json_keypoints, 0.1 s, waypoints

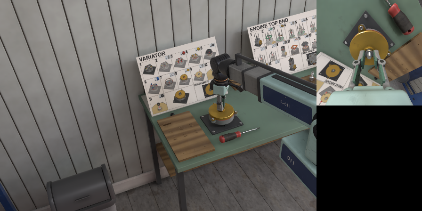R 118 -601 85, 0 0 -100, 71 71 0, 23. Base. Camera 714 546 1120, -20 -76 -62, -94 33 -11
{"arm": {"points": [118.4, -601.3, 204.6, 102.9, -616.0, 84.6, 133.2, -585.8, 84.6]}, "base": [0.0, 0.0, 0.000]}

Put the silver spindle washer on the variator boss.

{"arm": {"points": [119.2, -601.3, 204.7, 100.0, -618.8, 84.8, 136.1, -582.9, 84.6]}, "base": [0.2, 0.0, 0.000]}
